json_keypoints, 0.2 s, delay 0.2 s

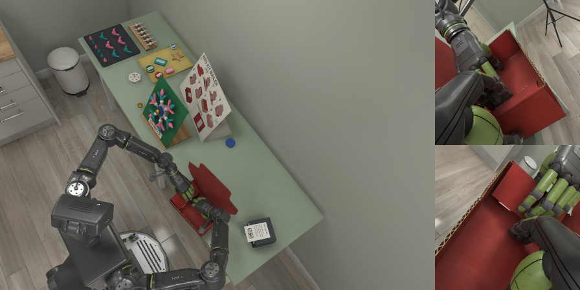R 480 -68 866, 1 2 -100, -16 99 2, 96, tips 17 -8 123, 22 106 124, 4 106 125, -13 107 122, -28 105 102. L 448 57 889, 4 -22 -97, -16 96 -22, 51, tips 15 -20 123, 21 -85 125, 4 -86 125, -12 -82 122, -27 -84 109. Base. Camera 171 -390 2444, 34 33 -88, 82 -57 10
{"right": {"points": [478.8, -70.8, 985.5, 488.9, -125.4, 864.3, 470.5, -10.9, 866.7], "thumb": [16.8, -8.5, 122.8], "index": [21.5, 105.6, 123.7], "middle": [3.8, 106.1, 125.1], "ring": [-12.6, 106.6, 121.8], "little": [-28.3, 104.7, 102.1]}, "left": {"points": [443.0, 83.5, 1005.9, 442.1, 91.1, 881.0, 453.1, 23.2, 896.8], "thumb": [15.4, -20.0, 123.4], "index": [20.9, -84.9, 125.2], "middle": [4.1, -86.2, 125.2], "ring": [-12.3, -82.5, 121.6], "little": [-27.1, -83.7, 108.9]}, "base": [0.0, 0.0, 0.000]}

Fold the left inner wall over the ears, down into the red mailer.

{"right": {"points": [479.3, -69.4, 973.4, 488.7, -128.8, 854.5, 471.0, -14.3, 852.3], "thumb": [17.2, -8.4, 122.2], "index": [21.5, 105.0, 124.2], "middle": [1.1, 98.8, 127.4], "ring": [-12.5, 106.9, 121.9], "little": [-28.0, 104.5, 102.2]}, "left": {"points": [444.2, 75.0, 1002.7, 443.4, 82.4, 880.2, 451.5, 31.9, 888.0], "thumb": [15.4, -25.3, 123.6], "index": [20.9, -81.0, 125.6], "middle": [4.1, -82.3, 125.1], "ring": [-12.4, -82.0, 121.6], "little": [-27.3, -81.6, 108.8]}}
